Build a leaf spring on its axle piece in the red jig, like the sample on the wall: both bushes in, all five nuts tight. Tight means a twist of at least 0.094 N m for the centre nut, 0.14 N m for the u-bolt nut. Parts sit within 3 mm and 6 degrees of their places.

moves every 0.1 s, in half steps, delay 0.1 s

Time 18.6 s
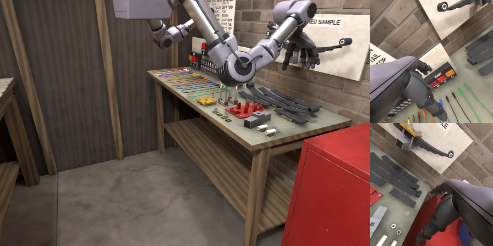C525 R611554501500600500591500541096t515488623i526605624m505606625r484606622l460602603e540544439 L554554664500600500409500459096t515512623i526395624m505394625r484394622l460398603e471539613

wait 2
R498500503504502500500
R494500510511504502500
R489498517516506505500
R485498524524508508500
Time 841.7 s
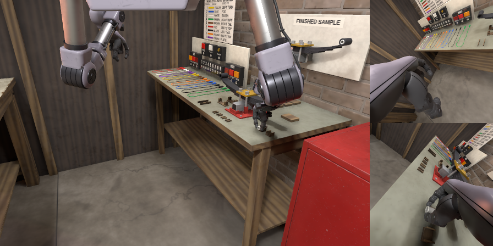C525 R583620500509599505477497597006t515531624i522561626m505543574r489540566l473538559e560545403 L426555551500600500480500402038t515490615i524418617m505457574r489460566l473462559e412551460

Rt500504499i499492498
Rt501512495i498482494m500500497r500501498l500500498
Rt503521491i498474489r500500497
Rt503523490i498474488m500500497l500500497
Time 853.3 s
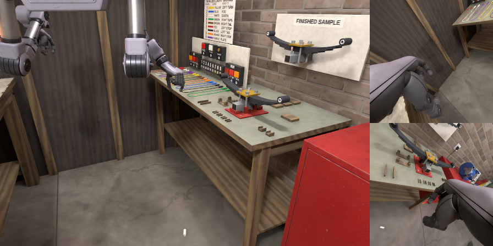C525 R490593552500599489597498477020t515522624i523570626m505543574r489540566l473537559e458548482 L318555595500600500509500400038t515490615i524418617m505457574r489460566l473462559e331551504

hold
hold
hold
R500504500 L500504500
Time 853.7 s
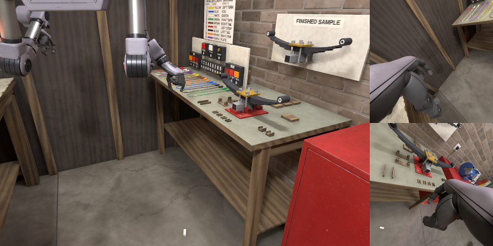C525 R490593552500599489597498477020t515522624i523570626m505543574r489540566l473537559e458548482 L318555595500600500509500400038t515490615i524418617m505457574r489460566l473462559e331551504

R500510500e500510500 L500510500e500510500
R500516500e500518500 L500518500e499518502
R500524500e500528500 L500524500e499526502
R500530500e500532500 L500530500e499532502
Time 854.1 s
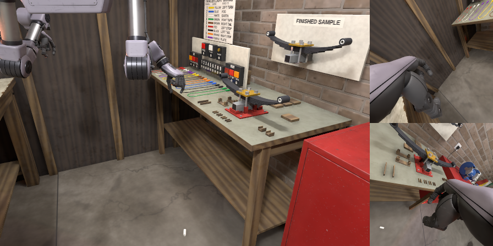C525 R490595552500599489597498477020t515522624i523570626m505543574r489540566l473537559e458550482 L318558595500600500509500400038t515490615i524418617m505457574r489460566l473462559e331553504

R500538500e500540500 L500538500e500540500
R500544500e500544500 L500544500e500544500
R500550500e500544500 L500550500e502544497
R500554500e500544500 L500554500e502544494
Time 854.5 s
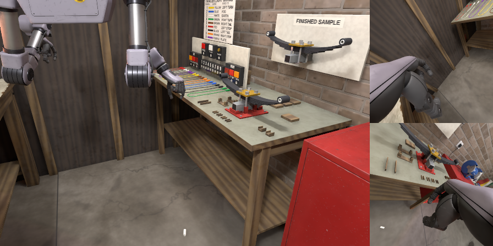C525 R490605552500599489597498477020t515522624i523570626m505543574r489540566l473537559e458560482 L318568595500600500509500400038t515490615i524418617m505457574r489460566l473462559e331562504

R500552500e500544500 L500552500e500544496
R500544500e500542500 L500544500e501544498
R500542500e500542500 L500542500e500544500
R500542500e500544500 L500542500e500544500
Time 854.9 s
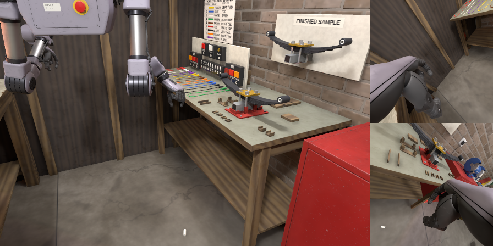C525 R490614552500599489597498477020t515522624i523570626m505543574r489540566l473537559e458567482 L318577595500600500509500400038t515490615i524418617m505457574r489460566l473462559e331569503

R500544500e500544500 L500542500e500544500
R500544500e500544500 L500544500e500544500
R500542500e500544500 L500542500e500544500
R500544500e500544500 L500544500e500544500
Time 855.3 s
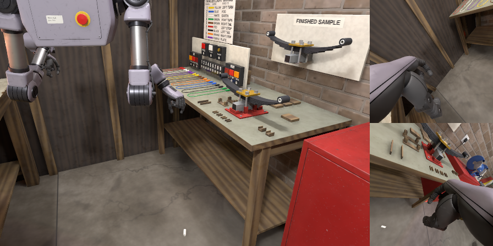C525 R490624552500599489597498477020t515522624i523570626m505543574r489540566l473537559e458578482 L318587595500600500509500400038t515490615i524418617m505457574r489460566l473462559e331581503

R500542500e500542500 L500542500e500542500
R500542500e500542500 L500542500e500542500
R500540500e500542500 L500540500e500542500
R500540500e500542500 L500540500e499542502
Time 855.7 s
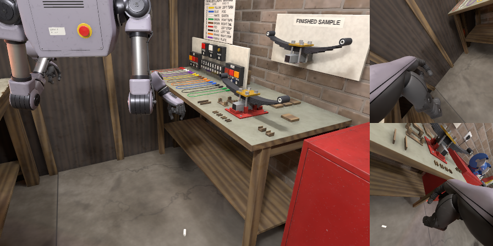C525 R490633552500599489597498477020t515522624i523570626m505543574r489540566l473537559e458587482 L318595595500600500509500400038t515490615i524418617m505457574r489460566l473462559e331589503

R500544500e500544500 L500544500e500544500
R500544500e500544500 L500544500e500544500
R500544500e500544500 L500544500e500544500
R500544500e500542500 L500544500e500542500
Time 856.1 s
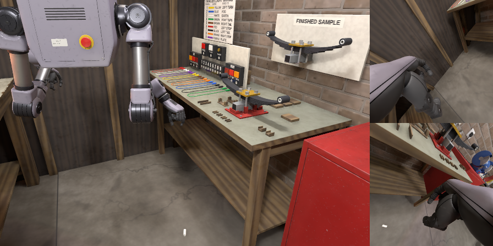C525 R490642552500599489597498477020t515522624i523570626m505543574r489540566l473537559e458596482 L318604595500600500509500400038t515490615i524418617m505457574r489460566l473462559e331598503

R500544500e500544500 L500544500e500544500
R500544500e500544500 L500544500e500544500
R500544500e500546500 L500542500e500544500
R500542500e500542500 L500542500e500544500
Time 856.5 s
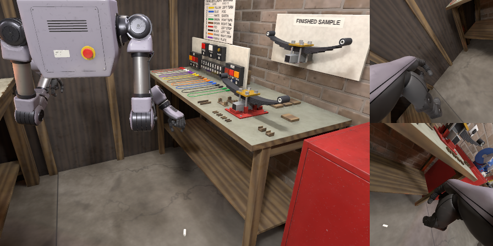C525 R490651552500599489597498477020t515522624i523570626m505543574r489540566l473537559e458605482 L318614595500600500509500400038t515490615i524418617m505457574r489460566l473462559e331608503

R500544500e500544500 L500544500e501544498
R500542500e500544500 L500544500e500544500
R500540500e500544500 L500542500e500542500
R500544500e500542500 L500542500e500542500
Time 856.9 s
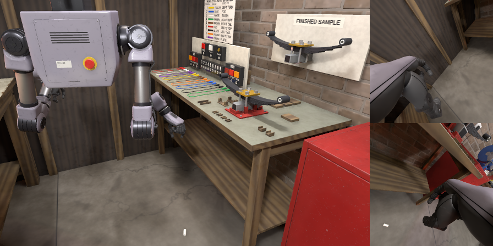C525 R490660552500599489597498477020t515522624i523570626m505543574r489540566l473537559e458614482 L318623595500600500509500400038t515490615i524418617m505457574r489460566l473462559e331617503

R500544500e500542500 L500542500e500542500
R500544500e500544500 L500544500e500544500
R500542500e500544500 L500544500e500544500
R500542500e500544500 L500544500e500544500
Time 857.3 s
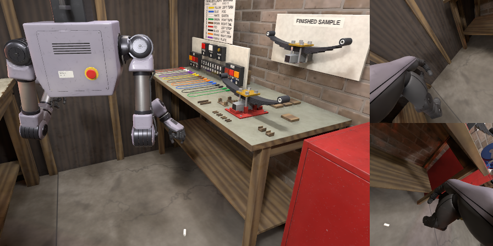C525 R490669552500599489597498477020t515522624i523570626m505543574r489540566l473537559e458623482 L318632595500600500509500400038t515490615i524418617m505457574r489460566l473462559e331626503

R500544500e500544500 L500542500e500544500
R500546500e500546500 L500544500e500546500
R500540500e500544500 L500540500e499544502
R500534500e500544500 L500534500e498542503
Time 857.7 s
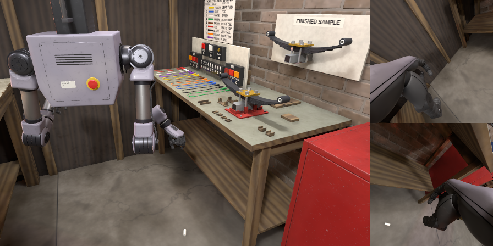C525 R490678552500599489597498477020t515522624i523570626m505543574r489540566l473537559e458632482 L318641595500600500509500400038t515490615i524418617m505457574r489460566l473462559e331635503

R500528500e500540500 L500528500e497538505
R500520500e500526500 L500520500e498526503
R500512500e500514500 L500512500e500514500
L500506500
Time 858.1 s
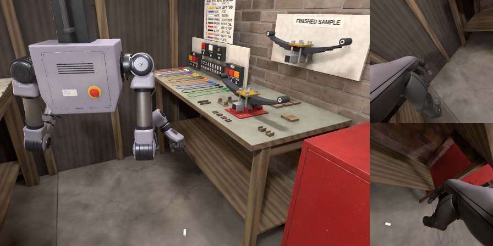C525 R490682552500599489597498477020t515522624i523570626m505543574r489540566l473537559e458638482 L318645595500600500509500400038t515490615i524418617m505457574r489460566l473462559e331640504

hold
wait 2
R500502500 L500502500
R500506500 L500506500
R500512500e500512500 L500512500e500510500
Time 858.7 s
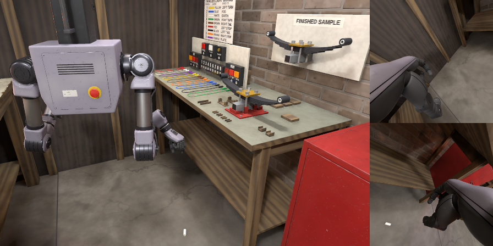C525 R490683552500599489597498477020t515522624i523570626m505543574r489540566l473537559e458638482 L318645595500600500509500400038t515490615i524418617m505457574r489460566l473462559e331641504

R500518500e500522500 L500520500e500520500
R500526500e500530500 L500526500e499528502
R500532500e500534500 L500532500e499534502
R500540500e500540500 L500540500e500540500
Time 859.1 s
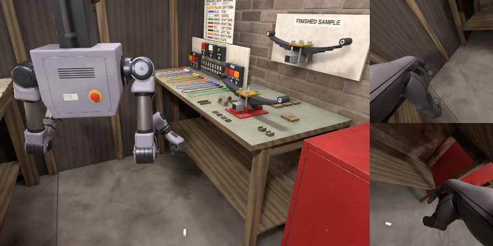C525 R490687552500599489597498477020t515522624i523570626m505543574r489540566l473537559e458642482 L318650595500600500509500400038t515490615i524418617m505457574r489460566l473462559e331644504

R500546500e500544500 L500546500e501544498
R500552500e500544500 L500552500e500544496
R500556500e500544500 L500556500e503544492
R500550500e500544500 L500552500e502544497
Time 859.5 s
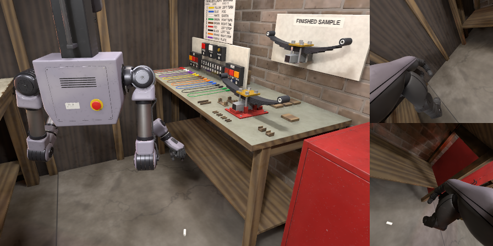C525 R490697552500599489597498477020t515522624i523570626m505543574r489540566l473537559e458651482 L318660595500600500509500400038t515490615i524418617m505457574r489460566l473462559e331653504

R500542500e500544500 L500542500e500544500
R500540500e500544500 L500540500e499544502
R500542500e500544500 L500542500e500544500
R500546500e500544500 L500546500e500544500
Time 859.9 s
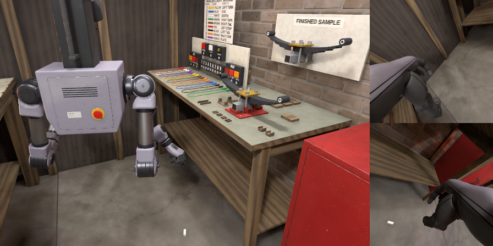C525 R490708552500599489597498477020t515522624i523570626m505543574r489540566l473537559e458662482 L318670595500600500509500400038t515490615i524418617m505457574r489460566l473462559e331664503

R500546500e500544500 L500546500e500544500
R500544500e500544500 L500542500e500544500
R500544500e500544500 L500544500e500544500
R500544500e500544500 L500544500e500544500
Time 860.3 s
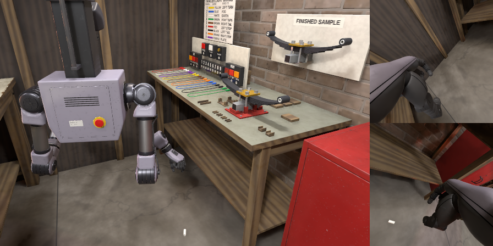C525 R490717552500599489597498477020t515522624i523570626m505543574r489540566l473537559e458671482 L318679595500600500509500400038t515490615i524418617m505457574r489460566l473462559e331673503

R500546500e500544500 L500546500e501544498
R500544500e500542500 L500542500e500542500
R500544500e500544500 L500544500e500544500
R500540500e500544500 L500540500e499542502
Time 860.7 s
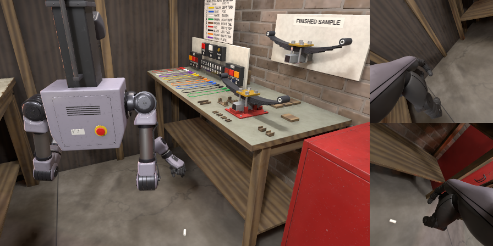C525 R490725552500599489597498477020t515522624i523570626m505543574r489540566l473537559e458678482 L318687595500600500509500400038t515490615i524418617m505457574r489460566l473462559e332680503

R500544500e500544500 L500544500e500544500
R500544500e500544500 L500544500e500544500
R500542500e500544500 L500542500e500544500
R500542500e500544500 L500542500e500544500
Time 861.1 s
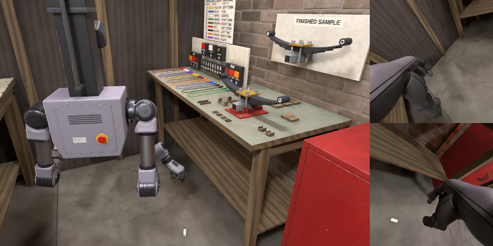C525 R490735552500599489597498477020t515522624i523570626m505543574r489540566l473537559e458689482 L318697595500600500509500400038t515490615i524418617m505457574r489460566l473462559e331691503

R500544500e500544500 L500544500e500544500
R500544500e500542500 L500544500e501542498
R500542500e500542500 L500542500e500542500
R500542500e500544500 L500544500e500544500
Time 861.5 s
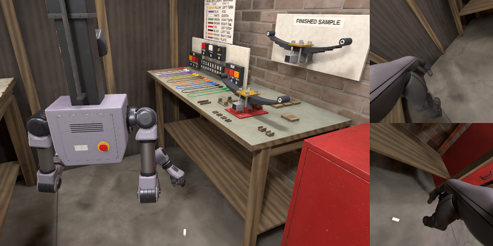C525 R490743552500599489597498477020t515522624i523570626m505543574r489540566l473537559e458696482 L318705595500600500509500400038t515490615i524418617m505457574r489460566l473462559e331698503

R500544500e500546500 L500544500e500546500
R500544500e500544500 L500544500e500544500
R500542500e500542500 L500542500e500542500
R500542500e500542500 L500544500e500542500
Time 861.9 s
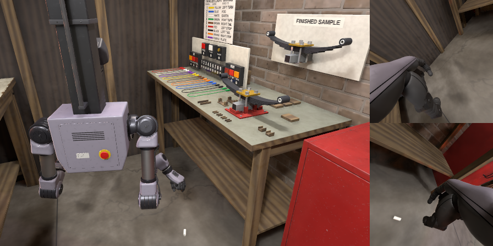C525 R490753552500599489597498477020t515522624i523570626m505543574r489540566l473537559e458707482 L318715595500600500509500400038t515490615i524418617m505457574r489460566l473462559e331709503

R500544500e500544500 L500544500e500544500
R500544500e500544500 L500542500e500544500
R500542500e500542500 L500542500e500542500
R500542500e500542500 L500542500e500542500
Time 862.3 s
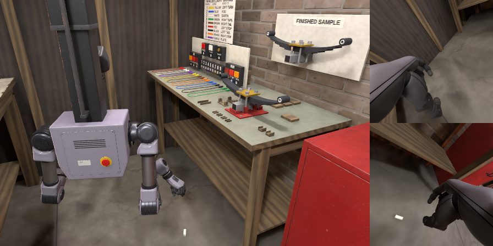C525 R490761552500599489597498477020t515522624i523570626m505543574r489540566l473537559e458714482 L318723595500600500509500400038t515490615i524418617m505457574r489460566l473462559e332716503

R500542500e500542500 L500542500e500542500
R500540500e500544500 L500540500e499544502
R500532500e500544500 L500532500e497542505
R500528500e500540500 L500528500e497538505
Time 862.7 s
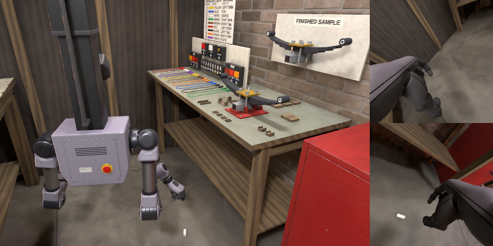C525 R490770552500599489597498477020t515522624i523570626m505543574r489540566l473537559e458725482 L318732595500600500509500400038t515490615i524418617m505457574r489460566l473462559e331727504

R500520500e500526500 L500520500e498526503
R500512500e500512500 L500512500e500512500
hold
hold
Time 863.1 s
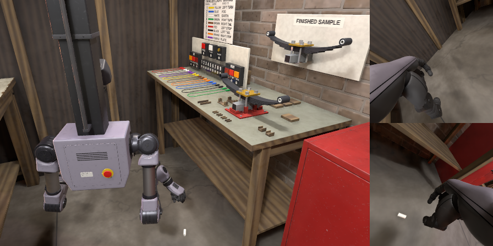C525 R490773552500599489597498477020t515522624i523570626m505543574r489540566l473537559e458728482 L318735595500600500509500400038t515490615i524418617m505457574r489460566l473462559e331731504

hold
R508528503
R514558504
R521588508
R522608509500498500500
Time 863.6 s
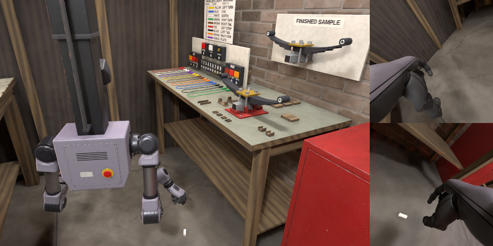C525 R492780553500599489597498477020t515522624i523570626m505543574r489540566l473537559e461729483 L318735595500600500509500400038t515490615i524418617m505457574r489460566l473462559e331731504

R524620508
R521626504
R521624501
R523614498502498501500
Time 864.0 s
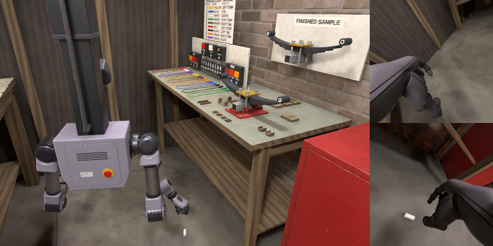C525 R497806554500599488597497477020t515522624i523570626m505543574r489540566l473537559e464730490 L318735595500600500509500400038t515490615i524418617m505457574r489460566l473462559e331731504

R518602497
R510588499
R500568500
R496550502
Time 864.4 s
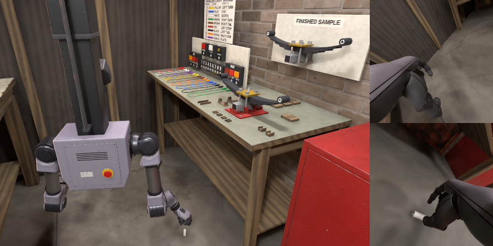C525 R500826553500599489598498478020t515522624i523570626m505543574r489540566l473537559e464732499 L318735595500600500509500400038t515490615i524418617m505457574r489460566l473462559e331731504

R496526502
hold
R501500498
hold
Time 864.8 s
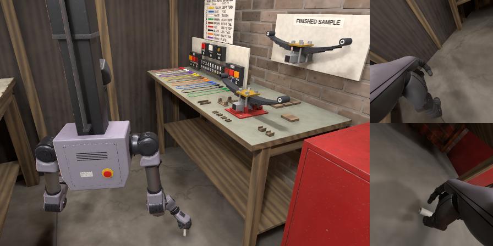C525 R499831554500599489598498478020t515522624i523570626m505543574r489540566l473537559e463732502 L318735595500600500509500400038t515490615i524418617m505457574r489460566l473462559e331731504

hold
hold
hold
R504512498
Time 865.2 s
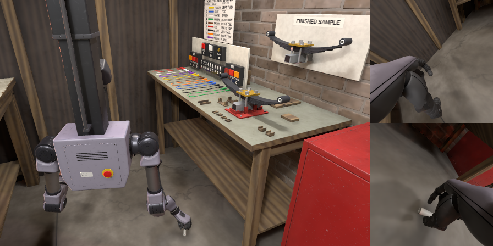C525 R499831554500599489598498478020t515522624i523570626m505543574r489540566l473537559e463732502 L318735595500600500509500400038t515490615i524418617m505457574r489460566l473462559e331731504

R506522494
R505526496
R502524501
R501516503
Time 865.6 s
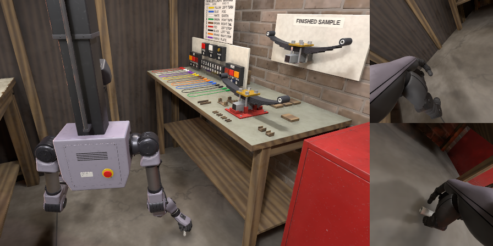C525 R500835553500599489598498478020t515522624i523570626m505543574r489540566l473537559e463732506 L318735595500600500509500400038t515490615i524418617m505457574r489460566l473462559e331731504

hold
hold
hold
hold
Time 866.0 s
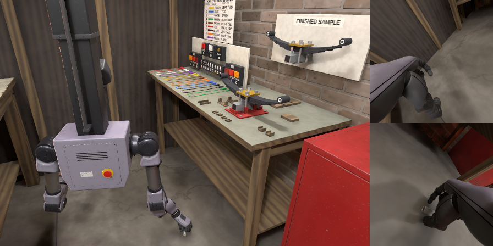C525 R500836553500599489598498478020t515522624i523570626m505543574r489540566l473537559e463732507 L318735595500600500509500400038t515490615i524418617m505457574r489460566l473462559e331731504

hold
R499502502
R500506500
R500506500
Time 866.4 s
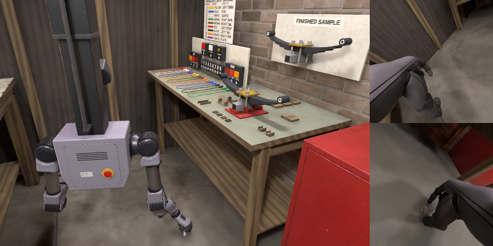C525 R500837553500599489598498478020t515522624i523570626m505543574r489540566l473537559e463732507 L318735595500600500509500400038t515490615i524418617m505457574r489460566l473462559e331731504

hold
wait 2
Rt500504500i500497500
Rt500506500i499495500
hold
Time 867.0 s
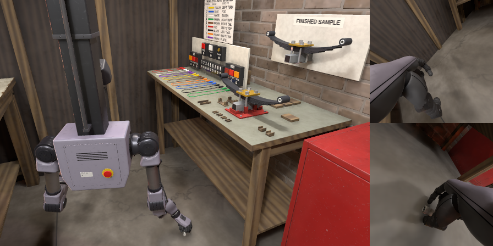C525 R500837553500599489598498478016t515525624i522568626m505543574r489540566l473537559e463732507 L318735595500600500509500400038t515490615i524418617m505457574r489460566l473462559e331731504

Rt500505500i499495500
Rt500504500i499495500
Rt500504500i499495500
Rt500504500i499495500
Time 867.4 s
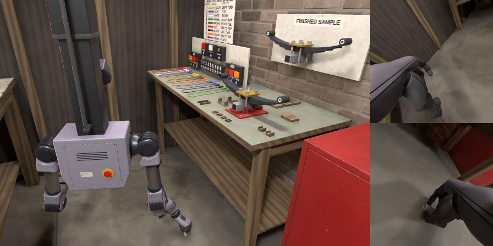C525 R500837553500599489598498478008t515530624i522562626m505543574r489540566l473537559e463732507 L318735595500600500509500400038t515490615i524418617m505457574r489460566l473462559e331731504

Rt500504500i499494500
Rt500501499i500498499
Rt501510497i499489496m500500499r500500498l500500499
Rt502519493i498481491m500500497r500500497l500500497
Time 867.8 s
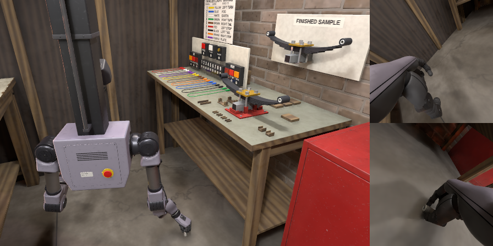C525 R500837553500599489598498478005t514531624i522560626m505543574r489540566l473537559e463732507 L318735595500600500509500400038t515490615i524418617m505457574r489460566l473462559e331731504

R500496500t503526490i498476489
R500484500m500500497r500500497
R501476498t506524491m500500497r500500497l500500498
R498474499t508524491m500500497l500500498
